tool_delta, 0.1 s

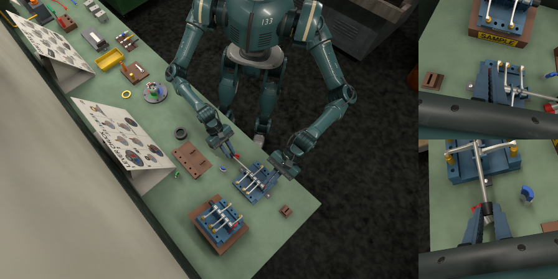R 17 1016 424, 44 74 -51, -75 0 -66, 17. L 151 947 270, -58 64 -51, -66 0 75, 3. Base. Camera 1062, -7 90 44, 100 7 0

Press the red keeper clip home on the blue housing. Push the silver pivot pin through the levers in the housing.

R511500511500499500484 L500500500500500500497 B500500500
